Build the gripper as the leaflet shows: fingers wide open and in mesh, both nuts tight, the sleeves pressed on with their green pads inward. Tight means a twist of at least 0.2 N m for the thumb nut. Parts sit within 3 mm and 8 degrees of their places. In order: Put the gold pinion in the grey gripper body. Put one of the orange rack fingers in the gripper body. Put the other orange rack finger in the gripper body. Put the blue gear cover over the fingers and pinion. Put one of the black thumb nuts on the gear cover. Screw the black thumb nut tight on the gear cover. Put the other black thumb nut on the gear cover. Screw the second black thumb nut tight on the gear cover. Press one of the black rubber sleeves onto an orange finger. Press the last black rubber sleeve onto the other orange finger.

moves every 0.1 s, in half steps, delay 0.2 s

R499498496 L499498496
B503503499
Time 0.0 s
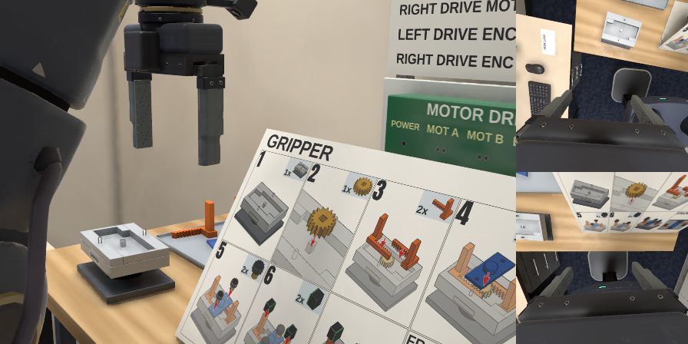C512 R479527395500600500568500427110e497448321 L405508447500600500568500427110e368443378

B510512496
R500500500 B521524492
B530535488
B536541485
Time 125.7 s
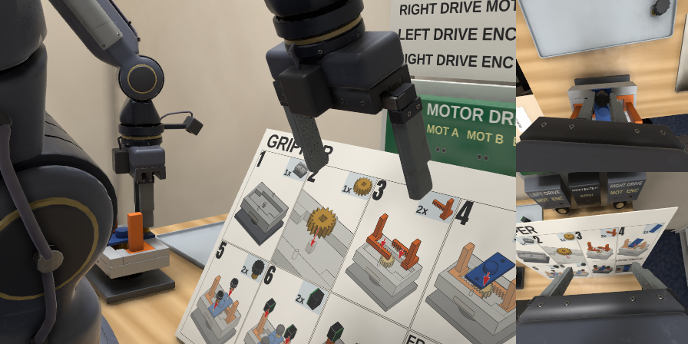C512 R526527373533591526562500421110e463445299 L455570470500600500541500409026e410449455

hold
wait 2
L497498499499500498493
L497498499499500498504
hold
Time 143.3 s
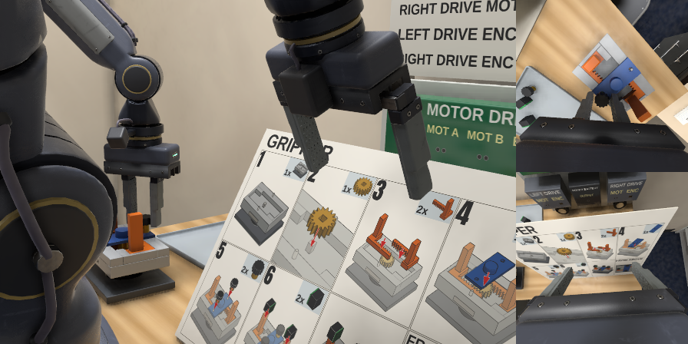C512 R526527373533591526562500421110e463445299 L455570469500600500404500527029e402454464

hold
hold
L498498501500500500500
hold
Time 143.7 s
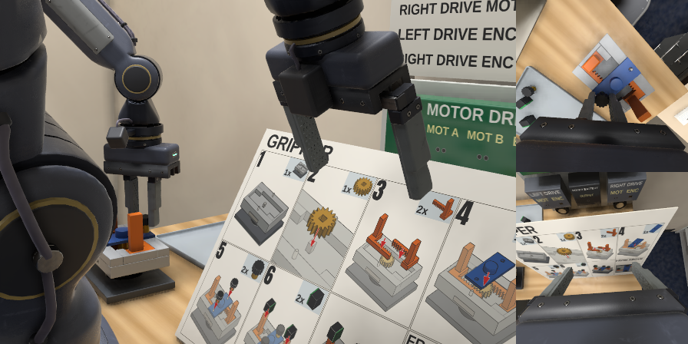C512 R526527373533591526562500421110e463445299 L455570469500600499404500527025e402454464

hold
hold
L499498498
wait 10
L499498498500506500500
L499498498500518500500
L499498498500528500500
L497498499500532500500
L499498498500534500500
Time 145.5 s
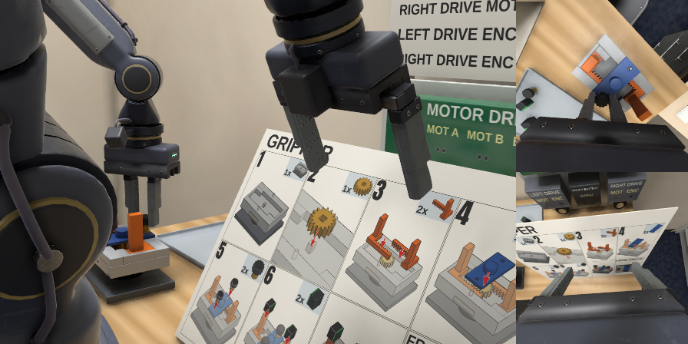C512 R526527373533591526562500421110e463445299 L455570469500600499405500532025e402454464

L499498498500534500500
L499498498500532500500
L499498498500532500500
L499498498500534500500
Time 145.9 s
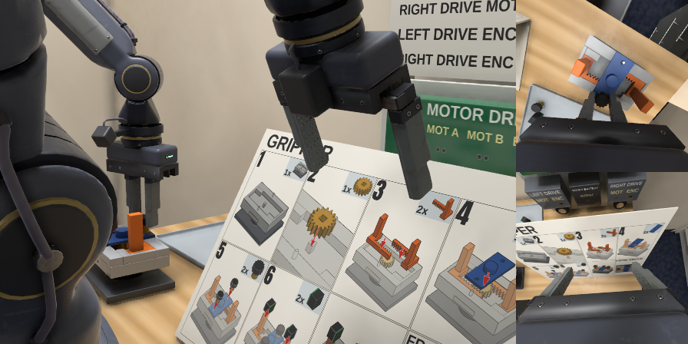C512 R526527373533591526562500421110e463445299 L455570469500600500416500554025e401455465

L499498498499532498500
L499498498499532498500
L499498498500532500500
L499498498500532500500
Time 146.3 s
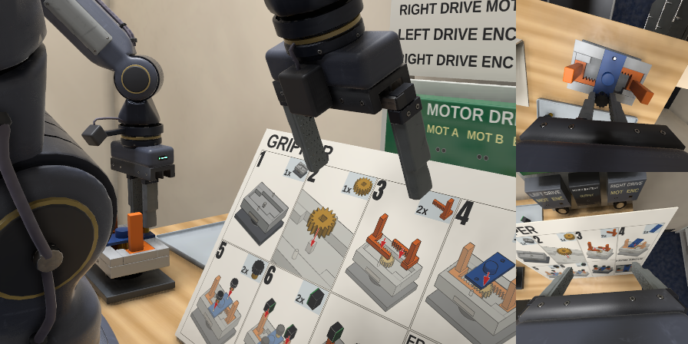C512 R526527373533591526562500421110e463445299 L455570469500600500430500572025e400456466

L499498498500532500500
L499498498499532498500
L499498498499526498500
L499498498500514500500
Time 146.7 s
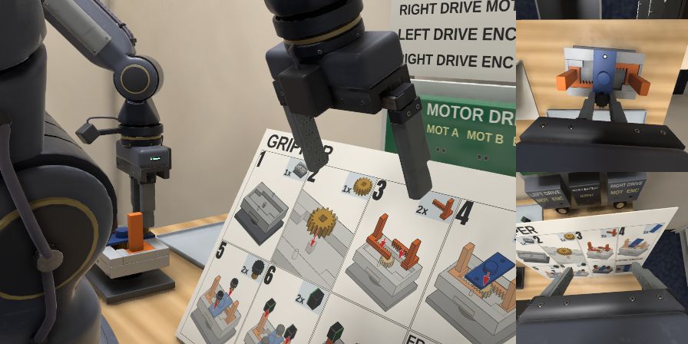C512 R526527373533591526562500421110e463445299 L455570469499600500448500586025e400456467

hold
hold
L499498498500500500514
hold
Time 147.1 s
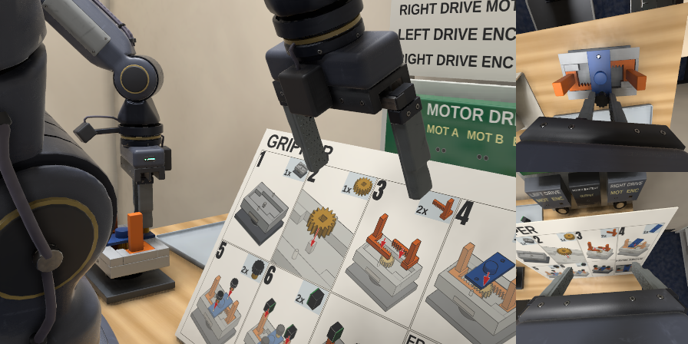C512 R526527373533591526562500421110e463445299 L455570469500600500459500591025e399457468

hold
hold
hold
hold
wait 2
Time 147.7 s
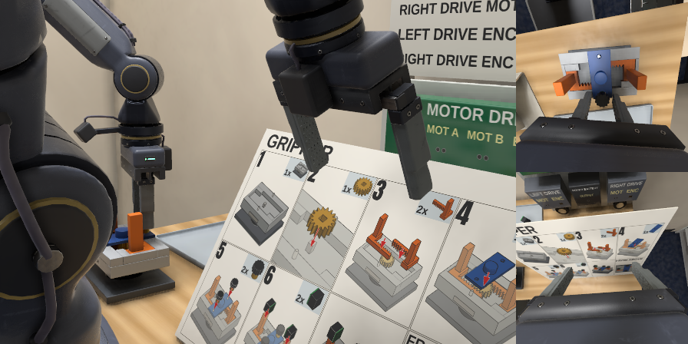C512 R526527373533591526562500421110e463445299 L455570469500600500459500591039e399457468

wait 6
L497500499500488500500
L499500498500464500500
L500498500500444500500
L500498500500436500500
L500498500500434500500
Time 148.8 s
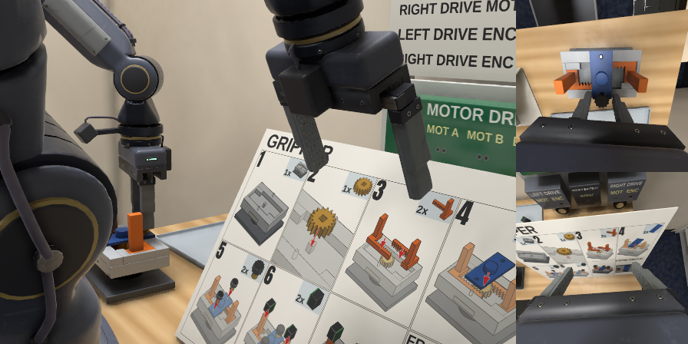C512 R526527373533591526562500421110e463445299 L455570469499600499450500586039e400457467

L499498498500434500500
L499498498500434500500
L497500499501434502500
L498500501501434502500
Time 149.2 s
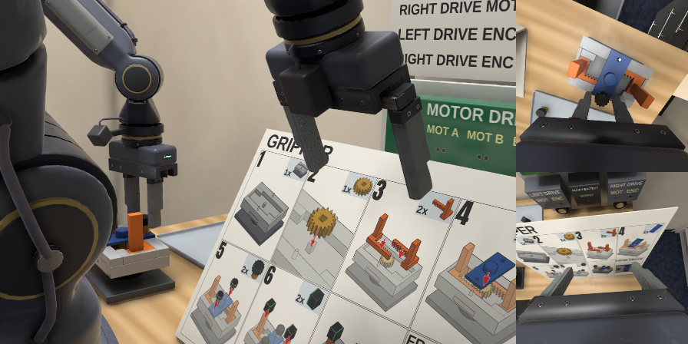C512 R526527373533591526562500421110e463445299 L455570470500600499416500555039e401455466

L499498498500436500500
L499498498500434500500
L497498499500436500500
L499498498500436500500
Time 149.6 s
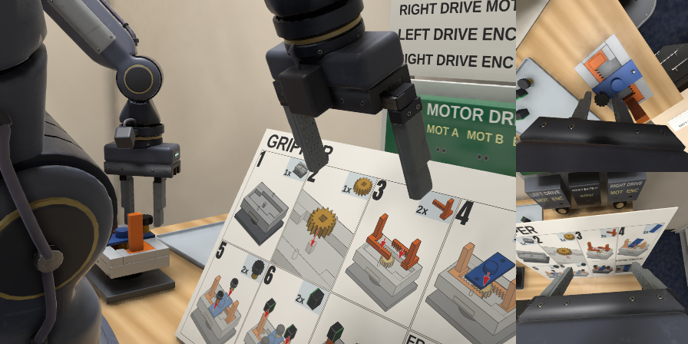C512 R526527373533591526562500421110e463445299 L455570470499600499401500511039e403454464

L499498498502434499500
L499500498501436502500
L497500499501434502500
L497500499500434500500
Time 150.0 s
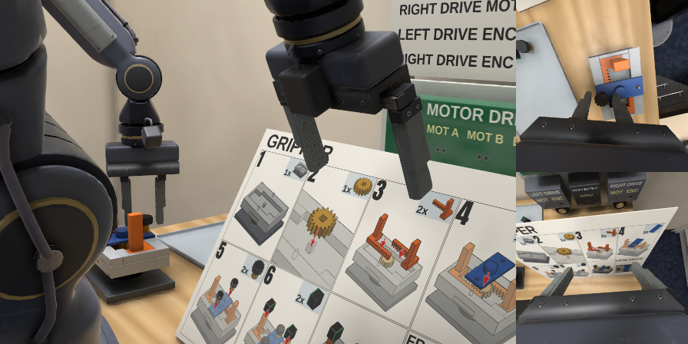C512 R526527373533591526562500421110e463445299 L455570469500600499404500472039e404452462

L499498498500434500500
L499498498500436500500
L500498500500434500500
L497498499500436500500
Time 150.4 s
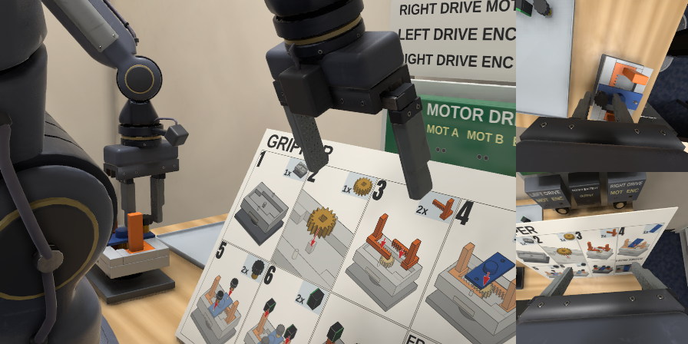C512 R526527373533591526562500421110e463445299 L455570469500600499431499427039e406451460

L498498501500434500500
L499500498500434500500
L500500500500434500500
L499500498500434500500
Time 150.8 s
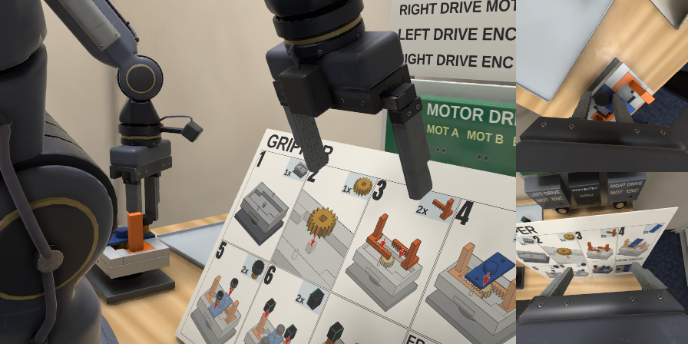C512 R526527373533591526562500421110e463445299 L455570470500600499471499404039e408450458

L497498499500436500500
L499498498500434500500
L499498498500446500500
L499500498500472500500
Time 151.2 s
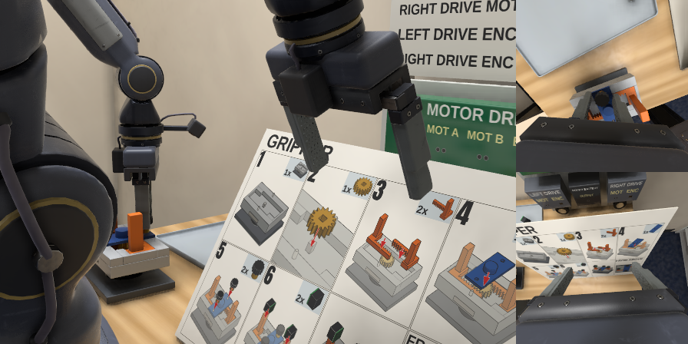C512 R526527373533591526562500421110e463445299 L455570469500600499518499402039e410449455

hold
hold
L497498499
hold
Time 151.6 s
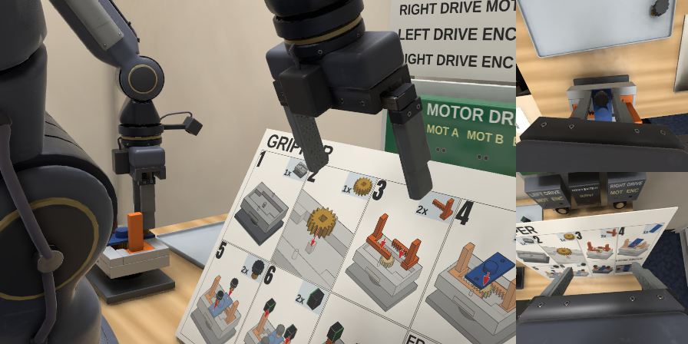C512 R526527373533591526562500421110e463445299 L455570469501600499541499409039e411449454

hold
hold
L497498499500500500493
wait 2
L500500500500500500504
L500500500500500500504
L499500498500500500504
L497498499500500500504
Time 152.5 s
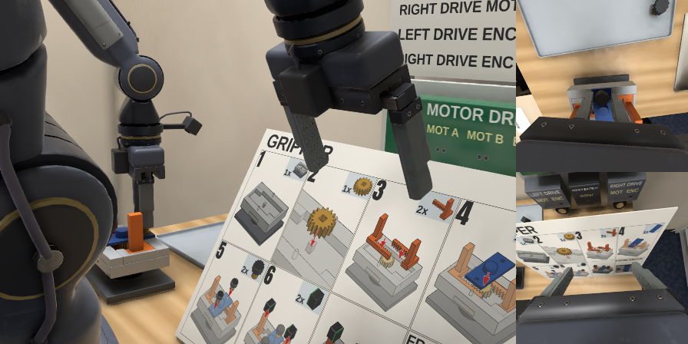C512 R526527373533591526562500421110e463445299 L455570469500600499541499409032e411449454

hold
hold
L499500498500500500493
hold
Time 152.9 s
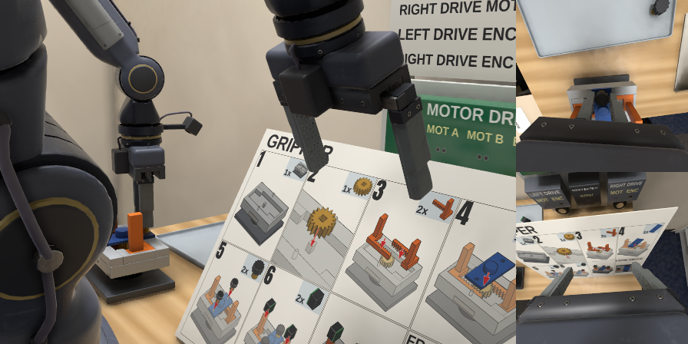C512 R526527373533591526562500421110e463445299 L455570470500600499541499409027e411449454

hold
L499498498502500499504
L499498498500500500504
hold
